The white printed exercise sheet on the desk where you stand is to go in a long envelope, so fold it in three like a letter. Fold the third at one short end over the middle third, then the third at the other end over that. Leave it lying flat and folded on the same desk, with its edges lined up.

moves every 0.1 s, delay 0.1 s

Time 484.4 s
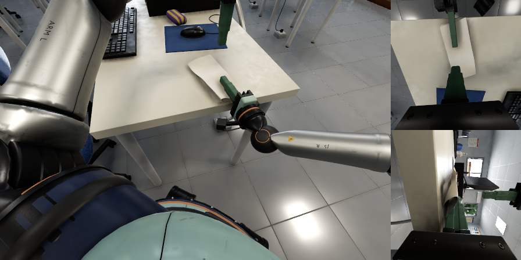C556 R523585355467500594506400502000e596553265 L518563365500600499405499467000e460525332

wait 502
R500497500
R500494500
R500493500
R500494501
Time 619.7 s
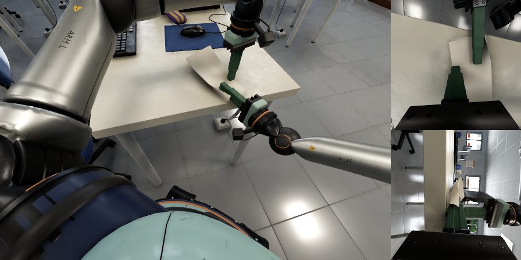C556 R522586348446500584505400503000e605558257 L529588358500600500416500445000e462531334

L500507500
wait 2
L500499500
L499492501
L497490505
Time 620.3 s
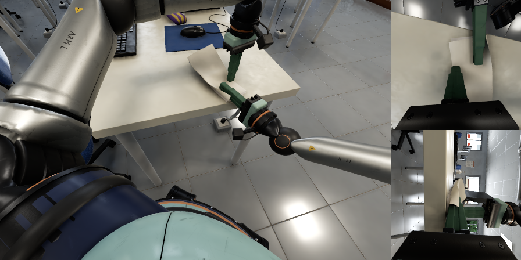C556 R521586348446500584506400503000e605558257 L528588358500600500416500445000e462530333

R500502500 L495493509
L495502508
L497509505
L498513503
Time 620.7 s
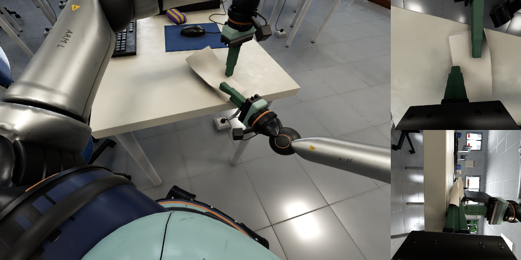C556 R522586348446500584505400503000e605558257 L527586360500600500416500446000e461530334

L498513502
L499512501
L499507501
L499499501
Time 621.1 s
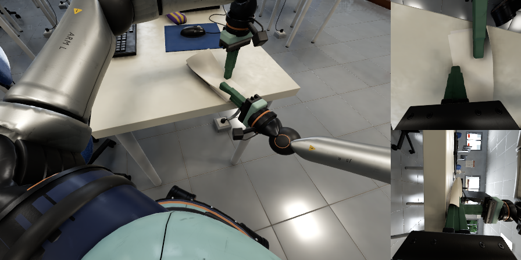C556 R522586348446500584505400503000e605558257 L526589361501600500416500445000e461531334

L499492502
L497490505
L495494508
L495502508
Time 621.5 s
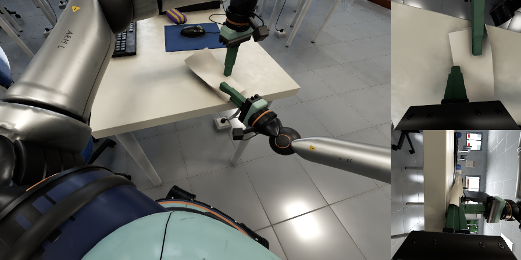C556 R522586348446500584505400503000e605558257 L525586362500600500416500445000e461530334

L497509505
L498512503
L499511501
L500508501
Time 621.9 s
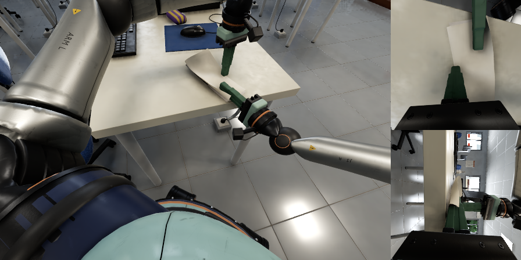C556 R522586348446500584505400503000e605558257 L524588364501600500416500446000e460532334

L500507501
L499500501
L499493502
L497490506
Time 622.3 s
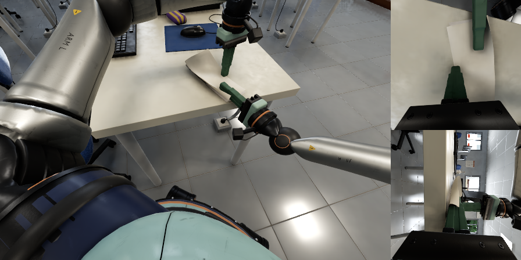C556 R522586348446500584506400503000e605558257 L524588364500600500416500445000e460531334

L495493508
L495502508
L497509506
L498513503
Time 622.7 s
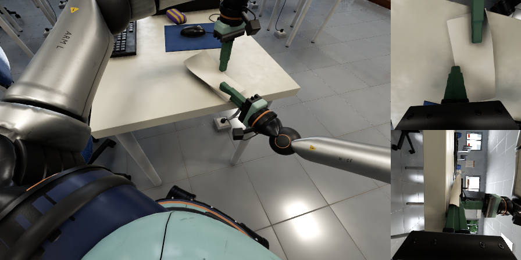C556 R522586348446500584505400503000e605558257 L522586367501600500416500446000e460532334

L499512502
L499509501
L500506501
L500499501
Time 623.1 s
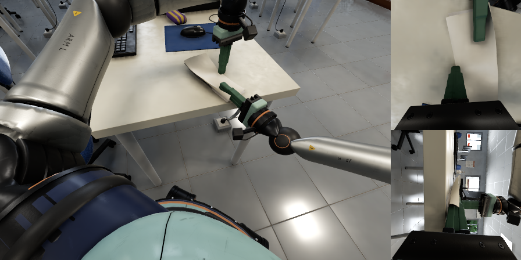C556 R522586348446500584505400503000e605558257 L522589368501600500416500445000e460533335

L499492501
L497489505
L495493508
L495502508
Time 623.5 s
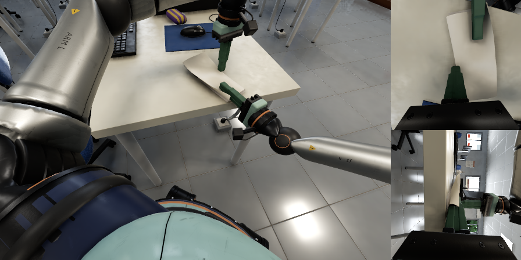C556 R522586348446500584505400503000e605558257 L521585369500600500416500445000e460531334

L497509506
L499513503
L499512501
L499509500
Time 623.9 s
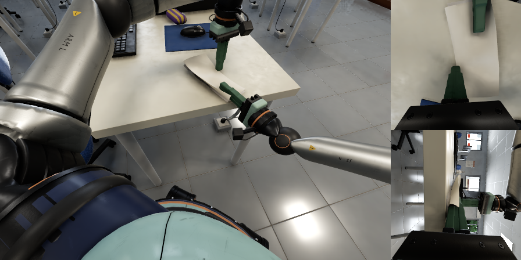C556 R522586348446500584505400503000e605558257 L520588371500600500416500445000e459533335

hold
hold
L498499499
L496492499
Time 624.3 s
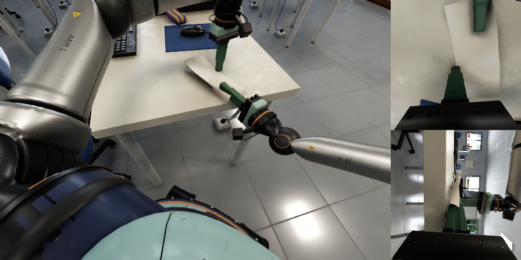C556 R521586348446500584506400503000e605558257 L519588371500600500416500445000e459533335

L495490503
L494493508
L495502508
L497509506e499500500
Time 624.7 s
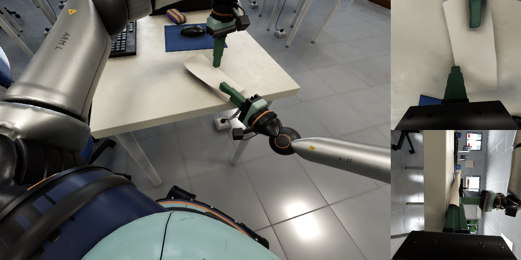C556 R522586348446500584505400503000e605558257 L517586373501600500416500445000e458532334

L499512503
L500510501
L500507500
L500506500
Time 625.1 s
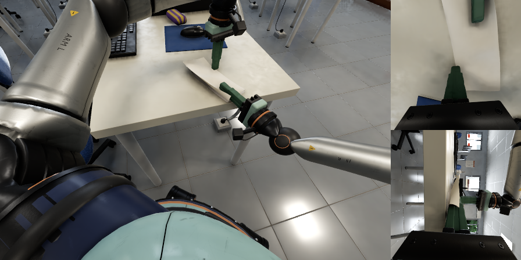C556 R522586348446500584505400503000e605558257 L517589374501600500416501445000e458533335

L500499500
L499492501
L497489505
L495493508
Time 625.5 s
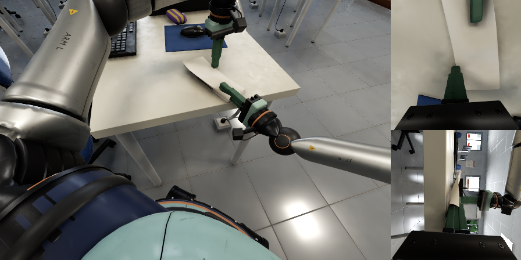C556 R522586348446500584505400503000e605558257 L516586375500600500416500445000e458531334

L495502508
L497509506
L498512503
L499512501
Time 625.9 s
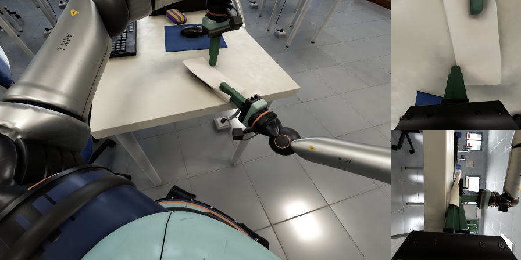C556 R522586348446500584505400503000e605558257 L515588377501600500416500445000e458533335

L500508501
L500506501
L500499501
L499492501
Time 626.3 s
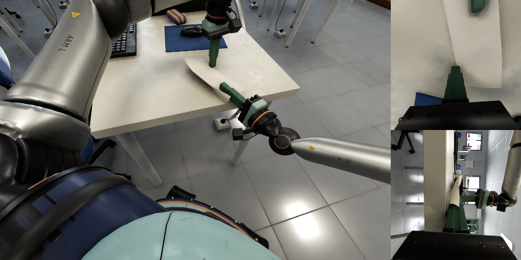C556 R521586348446500584505400503000e605558257 L515589377500600500416500445000e458533335

L497489505
L495493508
L495502508
L497509506
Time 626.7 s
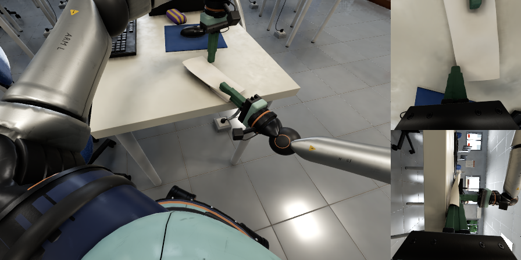C556 R522586348446500584505400503000e605558257 L513586380501600500416500446000e459532334

L498512504
L500511501
L500507500
L500505500
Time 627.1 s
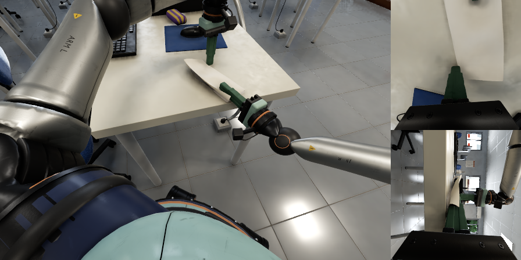C556 R522586348446500584505400503000e605558257 L512589381501600500416501445000e458534335

L500498500
L500491501
L498489504
L495494507
L495503508
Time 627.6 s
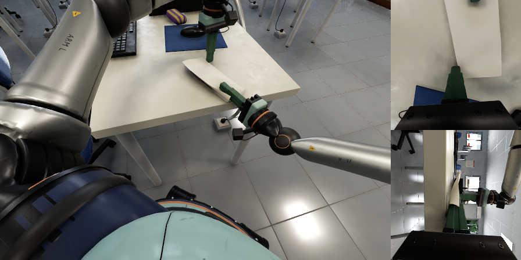C556 R522586348446500584505400503000e605558257 L511586382501600500416500445000e459533334

L497509506
L499512503
L500511501
L500507500
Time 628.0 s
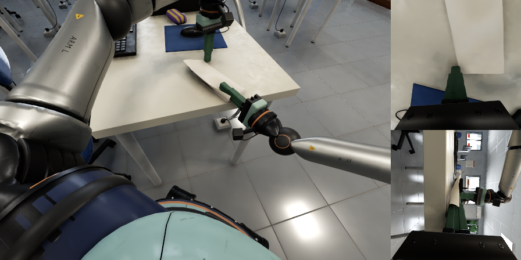C556 R522586348446500584505400503000e605558257 L510589384501600500416501445000e459534335

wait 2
L500505500
L500504500
L500502500
L500500500
L500498500
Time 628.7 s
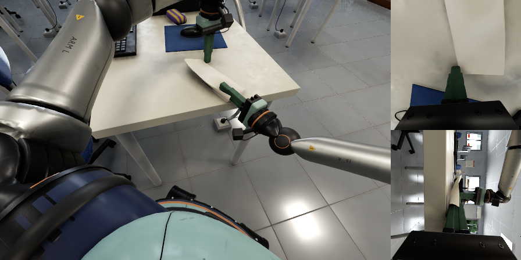C556 R522586348446500584506400503000e605558257 L510589384501600500416500445000e459534335

L500495500
L501492500
L501491500
L500490501
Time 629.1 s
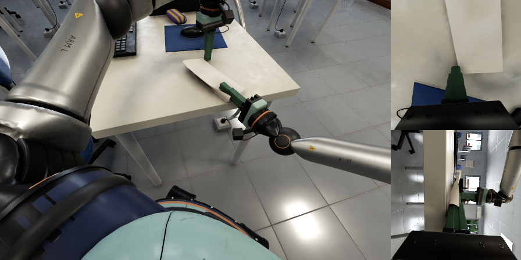C556 R522586348446500584505400503000e605558257 L510586384501600500416500445000e460533334

L500488501
L500486500
L500484500500500501500
L500484500
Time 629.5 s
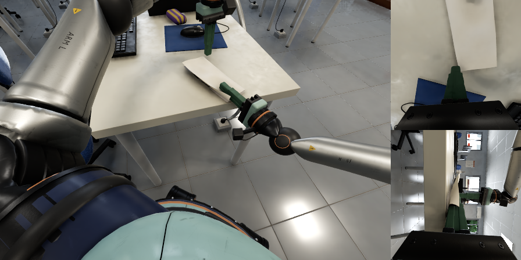C556 R522586348446500584505400503000e605558257 L510580384500600500416500446000e462530334

L501483498
L503479489
L505474479
L505470473
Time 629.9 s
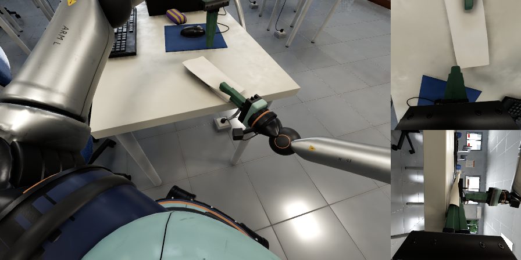C556 R522586348446500584505400503000e605558257 L512570379500600500416500446000e461526332

L506467470
L507468471
L506473475
L503486485
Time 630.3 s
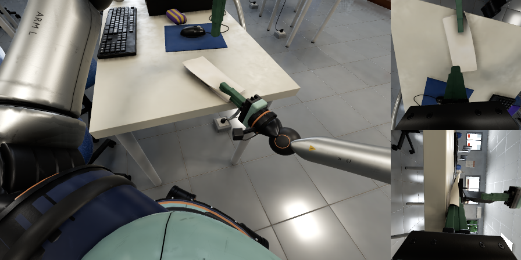C556 R522586348446500584505400503000e605558257 L514557367500600500416500446000e458519330

L501495495
hold
hold
R500500500 L500501501500500501500
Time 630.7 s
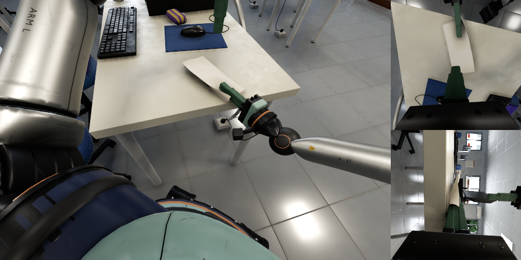C556 R522586348446500584505400503000e605558257 L515555365500600500416500446000e458518329

R500499500
R500498500 L500501500
R500497500
R500496500
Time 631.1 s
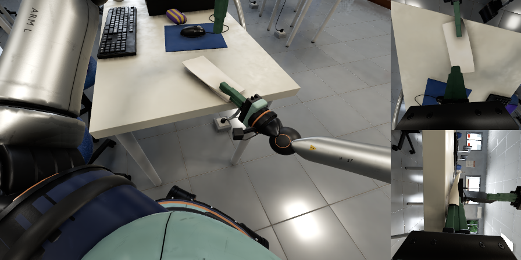C556 R522585348446500584506400504000e605557257 L515555365499600500416499446000e459518329

R500495500
R500494500
R500494500
R500494500
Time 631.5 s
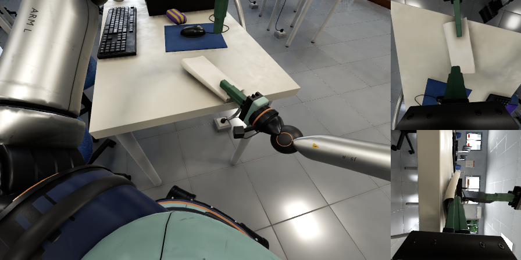C556 R521583348446500584506400504000e605556257 L515555365499600500416499446000e459518329

R500494500
R500493500
R500492500
R500492500
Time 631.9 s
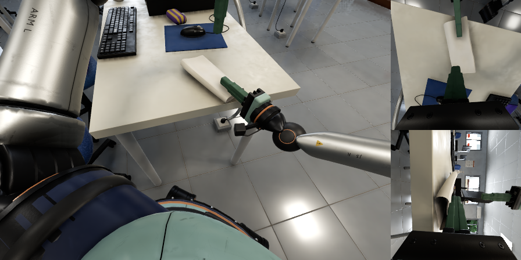C556 R522580348446500584506400503000e606553256 L515555365499600500416499446000e459518329

R500491500
R500490500
R500489500
R500488500
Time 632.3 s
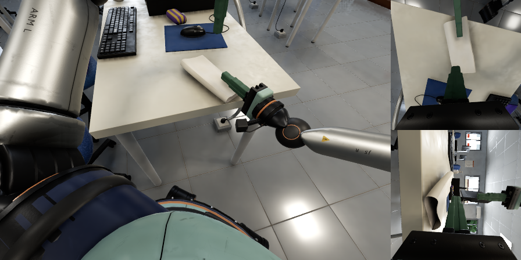C556 R522575348446500584506400504000e606550256 L515555365499600500416499446000e459518329

R500486500
R500486500
R502486498
R510493489
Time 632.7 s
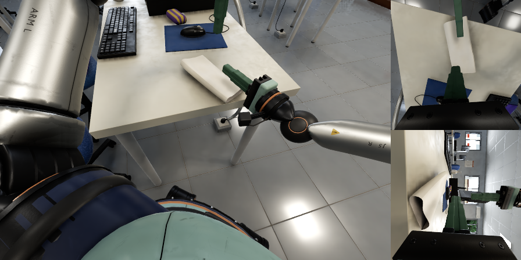C556 R522569347446500584506400503000e607545255 L515555365499600500416499446000e459518329

R520502480
R528507473
R531507469
R532507468
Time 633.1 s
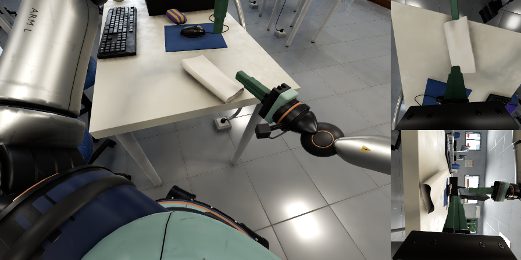C556 R533571336446500584506400504000e616547242 L515555365499600500416499446000e459518329

R532507469
R529507471
R524506476e511508462
R514503486e506503477
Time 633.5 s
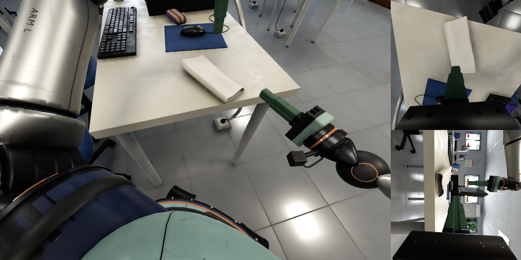C556 R546574323446500584506400504000e624552223 L515555365499600500416499446000e459518329

R504501496e502503492
hold
R500500501499500500500
R500500500
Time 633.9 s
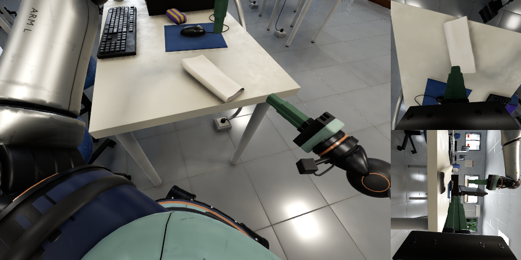C556 R547574322446500584506400504000e624552221 L515555365499600500416499446000e459518329

hold
hold
hold
R504505507501499500500
R508511515501497500500
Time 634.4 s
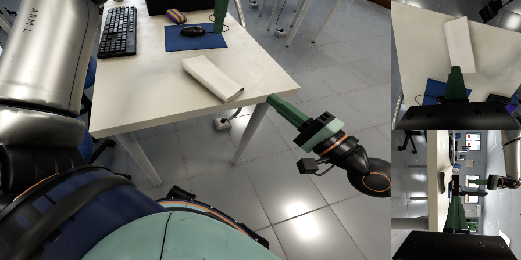C556 R548575323445500584506400504000e624554221 L515555365499600500416499446000e459518329

R512516520500496500500e497510510
R513518521500496500500e496495518
R511516519500496500500e495492520
R509513515499496500500
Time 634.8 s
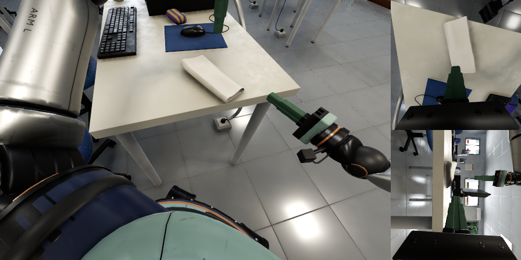C556 R553582332440500580505400504000e622555228 L515555365499600500416499446000e459518329

R506508509
hold
hold
hold
R488488499 L491517495500498499500
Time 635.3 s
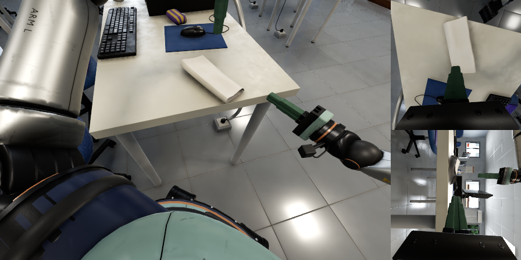C556 R554584334439501579505400505000e621554230 L515556365499600500416499446000e459518329

R475478500501500501500 L482533490500495499500
R465481506e495517510 L478538488500494499500
R461490512e489519522 L482535488500495499500
R459496519e483512533 L488523493
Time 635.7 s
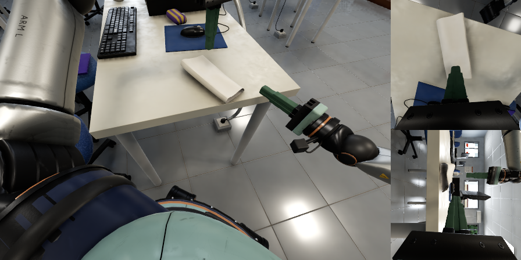C556 R543577336439499579506400504000e619559235 L507569361500600501420500440000e443525332

R462500525 L496507498
R467502529500501500500
R473502529 L500501500
R486503518 L500505500
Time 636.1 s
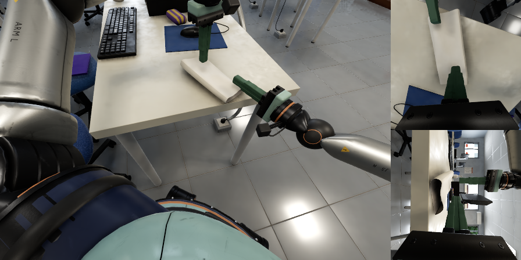C556 R526577347438500579506400504000e609560251 L505573360500600500421500439000e442526332

R497505507 L500511500
R501508501 L500516500
R500509500 L500517500
R500509500 L500518500
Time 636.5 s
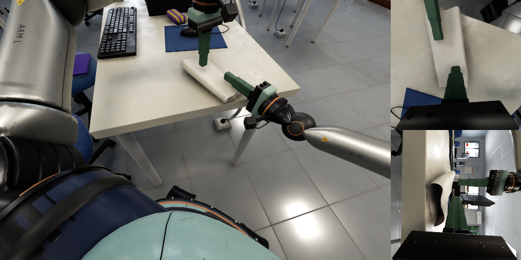C556 R524580351439500579506400504000e607563253 L506578360500600500421500439000e441529333

R501508500 L500517500
R501508500 L500515500
R500507500 L500513500
R500505500 L500510500
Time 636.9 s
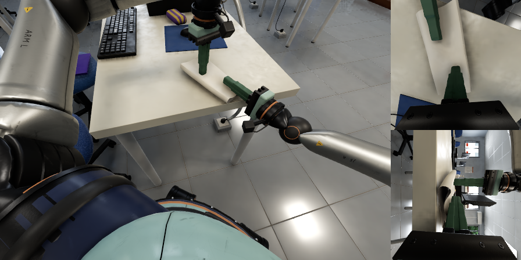C556 R524584351439500579506400504000e607565253 L505585360500600500421500439000e440532334

R500504500 L500508500
R500503500 L500507500
R500502500 L500506500
R500501500
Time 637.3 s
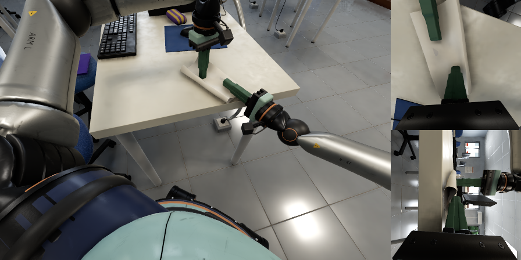C556 R524585351439500579506400504000e607566252 L506588360500600500421500439000e440533334

hold
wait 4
R500501500
R500502500
hold
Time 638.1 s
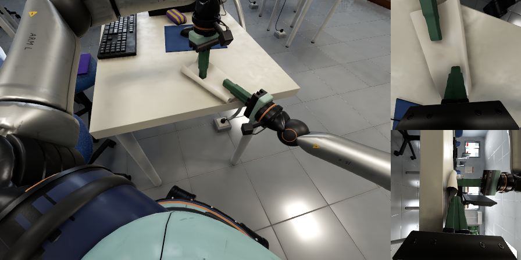C556 R524586351439500579506400504000e607567252 L506588360500600500421500439000e440533334

R500502500
R500503500
hold
R500503500
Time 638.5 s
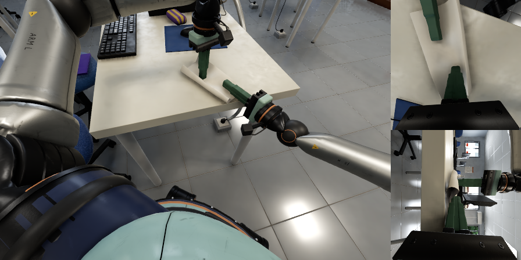C556 R524586351439499579506400504000e607567253 L506588360500600500421500439000e440533334

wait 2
R500502500
R500501500 L500501500
R500499500 L500499500
R500498500 L500498500
R500496500 L500496500
R500495500 L500495500
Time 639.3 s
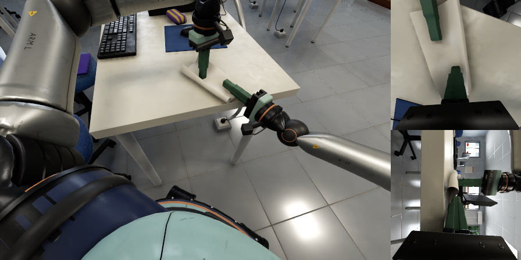C556 R524586351439500579506400504000e607566252 L506588360500600500421500439000e440532334

R500495500 L500495500
R500494500 L500494500
R500494500 L500494500
R500494500 L500494500
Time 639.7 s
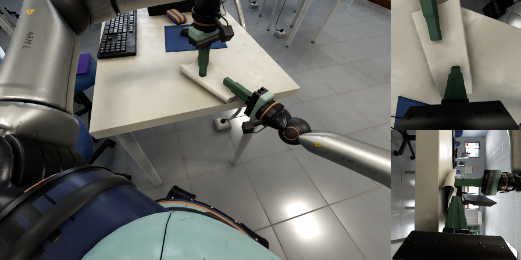C556 R524583351439500579506400504000e607565253 L505585360500600500421500439000e440531334

R500493500 L500493500
R500492500 L500492500
R500492500 L500491500
R500491500 L500491500
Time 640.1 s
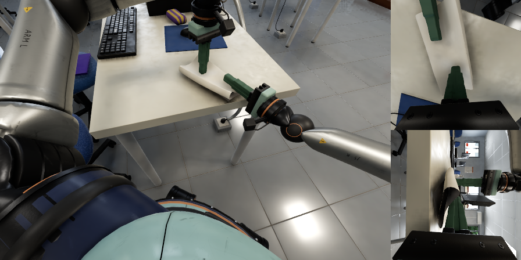C556 R524580351439500579506400504000e608562253 L505582360500600500421500439000e440530333

R500489500 L500490500
R502489498 L500487500
R513493491 L502480502
R526499484 L504472505e510485496
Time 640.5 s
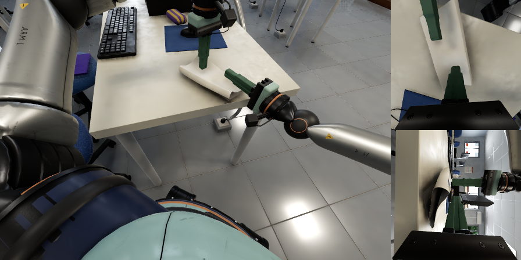C556 R525575350439500579506400504000e610559251 L506577360500600500421500439000e442528333

R534501478 L505465506
R537501475e521510460 L505462506500499500500
R538504476500500499500e519493464 L504464506
R536507479500499499500e515480472 L504470505500500501500
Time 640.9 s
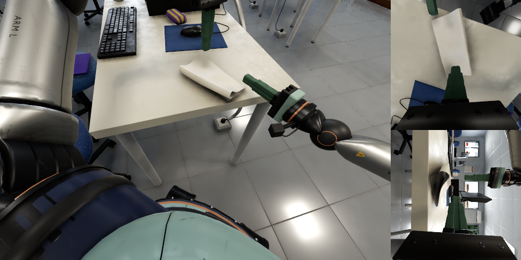C556 R541576340439500579506400504000e619561234 L508561363501600500421500439000e448520331

R532512484 L502482503
R529517489
R518513494
hold
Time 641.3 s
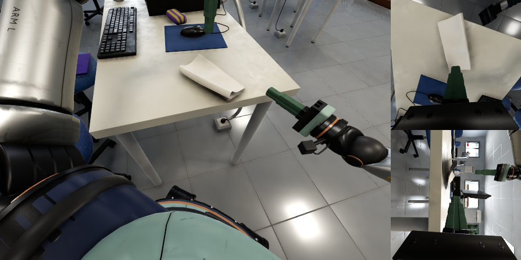C556 R554581334439500579505400504000e622555228 L508554364500600500421500439000e451518330

R501501500499500500500
hold
hold
R505494493500500500540 L492496493500500500540e489495497
